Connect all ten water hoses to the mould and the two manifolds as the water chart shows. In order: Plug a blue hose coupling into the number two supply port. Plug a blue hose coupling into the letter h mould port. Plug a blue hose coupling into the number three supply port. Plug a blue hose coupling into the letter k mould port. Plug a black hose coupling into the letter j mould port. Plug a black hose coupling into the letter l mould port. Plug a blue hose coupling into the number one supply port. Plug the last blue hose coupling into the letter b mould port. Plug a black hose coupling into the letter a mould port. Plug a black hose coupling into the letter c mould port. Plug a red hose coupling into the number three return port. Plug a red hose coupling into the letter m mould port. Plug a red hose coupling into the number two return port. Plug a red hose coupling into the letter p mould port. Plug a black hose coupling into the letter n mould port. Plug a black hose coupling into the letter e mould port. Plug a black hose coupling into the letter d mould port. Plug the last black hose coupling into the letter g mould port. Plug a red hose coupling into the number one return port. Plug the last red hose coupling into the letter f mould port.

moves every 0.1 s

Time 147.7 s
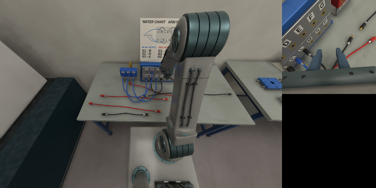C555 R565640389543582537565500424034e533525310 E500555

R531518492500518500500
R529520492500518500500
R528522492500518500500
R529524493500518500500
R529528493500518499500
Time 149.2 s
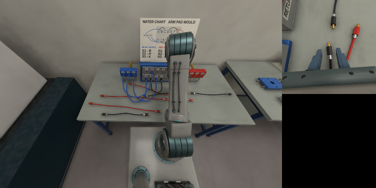C555 R593668382557582506511500401034e536546337 E500555

R501504501500499500500
R502509501500498500496
R504515501500498500500
R506519500501498500500
R505519500
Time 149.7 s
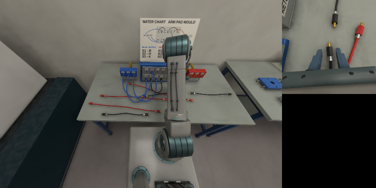C555 R594674383557582508514501401033e534551341 E500555

R503517500500499500500e497514511
R501513501
R501509500
R500504500
hold
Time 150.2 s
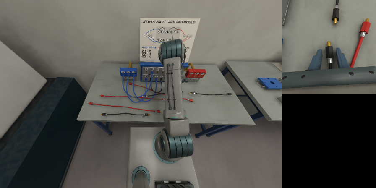C555 R595680383557582509514500401033e533556345 E500555

R501500500
R500500500500500500467
R500500500
hold
hold
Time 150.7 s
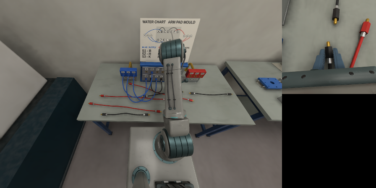C555 R595680383557582509514500401019e533556345 E500555

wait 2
R505494500
R511487500
R519480501
R524477502
R529477503500501500500
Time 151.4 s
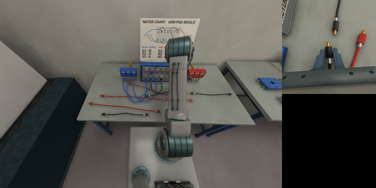C555 R602673383557582509514500401019e540551341 E500555

R531480503
R533483503
R534484503
R535484503e528495490
R533483503
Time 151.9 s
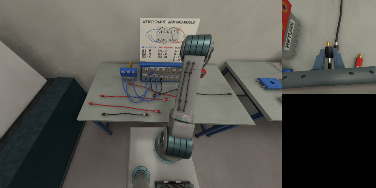C555 R619664385557582508514500401019e553547336 E500555

R529478502
R523473501500499500500
R517468501
R514465501500498500500
R510467500500498500500
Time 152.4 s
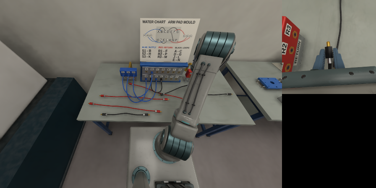C555 R631649385557582509515500401019e562541327 E500555

R506471499500498500500
R503478499
R501484500
R501492500
hold
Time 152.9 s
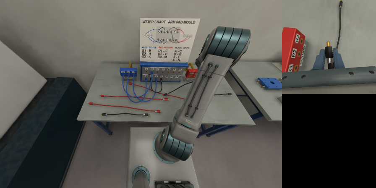C555 R633639385557582510517500401019e562536321 E500555

R500500500
hold
R500498500500499500500
R499489500500497500500
R497478501500496500500e501489484
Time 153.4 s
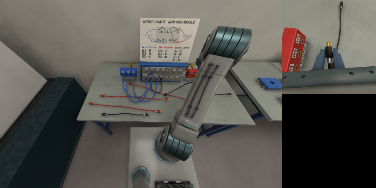C555 R633637385557582511519500402019e562535320 E500555

R494464501500494500500
R492454502500491500500
R489450503500487501500
R488453502500485501500
R486465503500483500500
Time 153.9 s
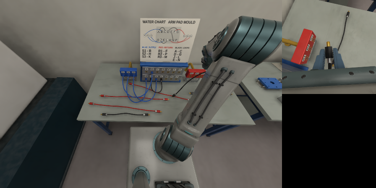C555 R628615386553582521537500407019e560526305 E500555

R482479503500482500500
R480487504500481500500
R480490504500481500500
R479491504500481501500
R478492504500481501500
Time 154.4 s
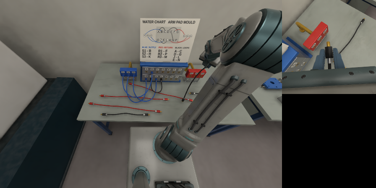C555 R618607388543582538566500425019e558521295 E500555

R477493504500480500500
R476495504500480500500
R476496504500480500500
R476497504500481501500
R475497504500481501500
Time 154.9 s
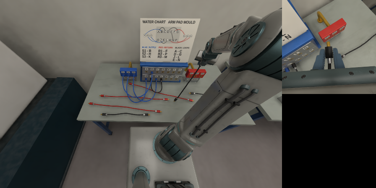C555 R605604390527582551588501452019e557519287 E500555

R474498504500480500500
R473498504500480500500
R472498504500480500500e509501491
R471498504499480500500
R471499504499480500500
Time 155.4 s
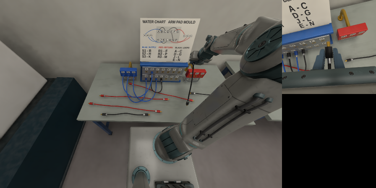C555 R591603392508582557599500486019e560519283 E500555

R469501505500480501500
R469503504500481501500
R470505504500481500500
R472506505500482500500
R482504503500488500500
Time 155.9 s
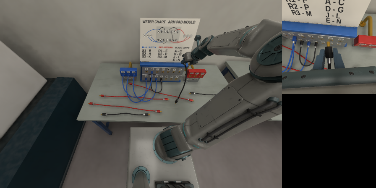C555 R575605395488582557598500520019e567521283 E500555

R494501501
hold
hold
hold
hold
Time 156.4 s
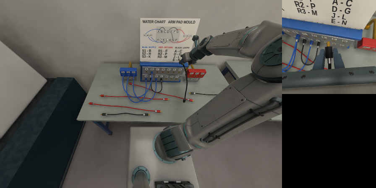C555 R574605395486582556597500524019e568521283 E500555

hold
hold
hold
hold
hold
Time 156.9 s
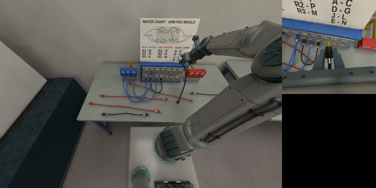C555 R574605395486582556597500524019e568521283 E500555

R487504502499492500500
R472507504499484500500
R463510505500481500500
R458510505500481500500
R453513505500483500500
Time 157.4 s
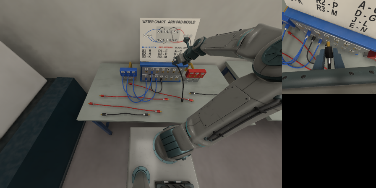C555 R560609397473582551588500547019e574524287 E500555

R450516507500486500500
R449518506500491500500
R451520504
R454524503
R456528503
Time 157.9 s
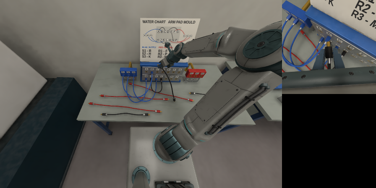C555 R534619400466582546581500559019e571527299 E500555

R457531503
R458532503
R465532503500504500500
R474531503500508500500
R484524502500514500500
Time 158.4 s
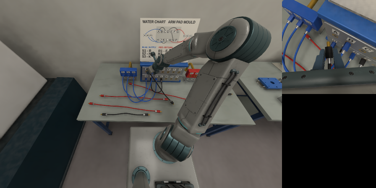C555 R515636401468582548584501554019e559530313 E500555

R492516502500518500500
R496510501500519499500
R498509502500519499500
R498511502500520500500
R499512503500520500500
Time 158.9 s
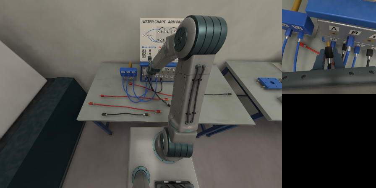C555 R512643403485582556597501524019e534528315 E500555

R501512503500518499500
R501511503500515499500
R501509502500512500500
R501506502500509500500
hold
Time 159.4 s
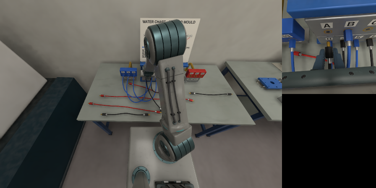C555 R512648404500582558600501499019e515532316 E500555

hold
hold
R500499501
R500498502
R500497504
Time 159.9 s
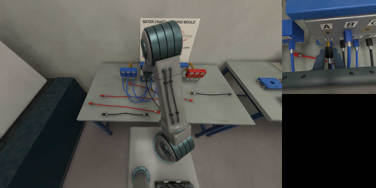C555 R512648405501582558600501498019e514532316 E500555

R501496504
R501496504
R501497505
R500499506
R500500506
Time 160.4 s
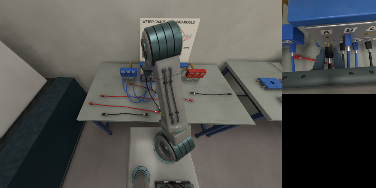C555 R512647407501582558600501498019e514532316 E500555

R500500506
R501500506
R500500505
R500499504
R501499503
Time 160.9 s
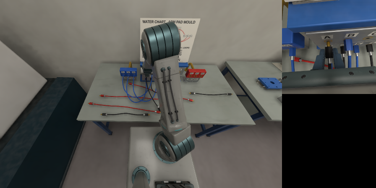C555 R512647410501582558600501498019e514533318 E500555

R501500503
R500500504
R500500504
R501500505
R501499506
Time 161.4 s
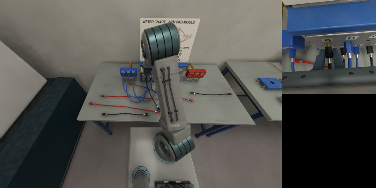C555 R513647412501582557600501498019e514534319 E500555

R501499507
R501499507
R501499508
R501499509
R501499510
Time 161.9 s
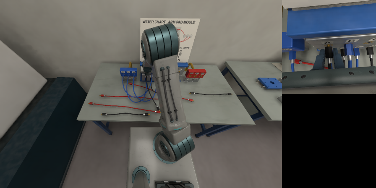C555 R513647413501583556600501498019e514535320 E500555

R501499511
R501499511
R501499509
hold
hold
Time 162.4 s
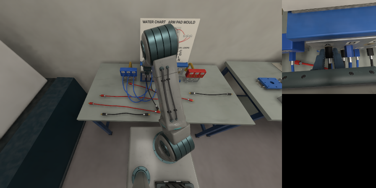C555 R513647415501583556600501498019e514535321 E500555

R501499505
R501499501
R501499498
R501499496
R501499496
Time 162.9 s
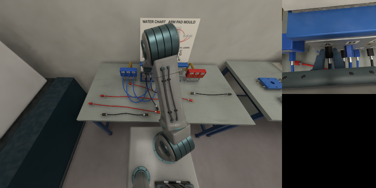C555 R513647413500582558600501498019e514535319 E500555

hold
hold
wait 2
R501499498499501500514
R501499499499501500511
R500498500
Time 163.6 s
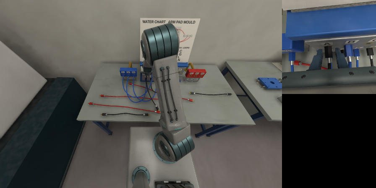C555 R513647414501582557600501498030e513535320 E500555

R500499501
hold
hold
hold
hold
R499492495500500500504
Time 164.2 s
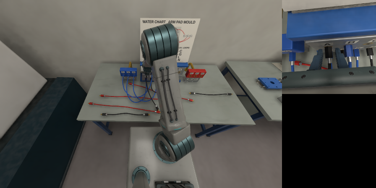C555 R513646414501582557600501497032e513535320 E500555

R499482489
R500472479
R502470471500502500500
R505476469499509500500
R507485471498515500500
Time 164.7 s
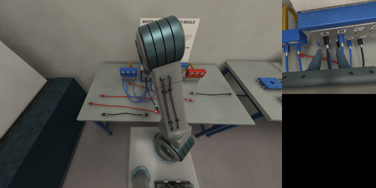C555 R514634401505582556599501490034e510527305 E500555

R507492477497518500500
R508494481498520500500
R508496484498520500500
R507496485498520500500
R508497486498519500500
